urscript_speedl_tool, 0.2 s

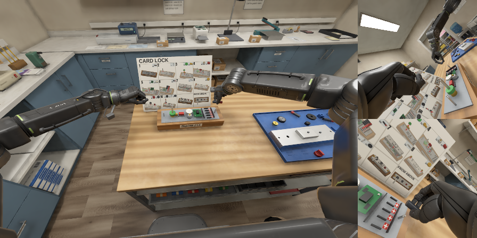R 200 422 503, 0 100 -1, 2 1 100, 10, tips 12 29 104, 20 51 106, 5 51 106, -9 36 47, -18 35 43. L -153 376 452, 59 73 34, -67 68 -30, 0, tips 29 -54 85, 17 -35 54, 4 -34 54, -8 -32 49, -19 -32 46. Base. Head -5 48. Camera 547, 0 75 67, 100 0 0

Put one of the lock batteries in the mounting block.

speedl(in_tool([0.136, 0.037, 0.075, -0.03, -0.03, -0.30]), a=5) # right
rq_move(255) # right
set_thumb([0.000, 0.000, 0.000]) # right
set_index([0.000, 0.000, 0.000]) # right
set_middle([0.000, 0.000, 0.000]) # right
set_ring([0.000, 0.000, 0.000]) # right
set_little([0.000, 0.000, 0.000]) # right
speedl(in_tool([0.000, 0.000, 0.000, 0.00, 0.00, 0.00]), a=5) # left
rq_move(255) # left
set_thumb([0.000, 0.000, 0.000]) # left
set_index([0.000, 0.000, 0.000]) # left
set_middle([0.000, 0.000, 0.000]) # left
set_ring([0.000, 0.000, 0.000]) # left
set_little([0.000, 0.000, 0.000]) # left
set_base([0.000, 0.000, 0.00])
set_head([0.00, 0.00])
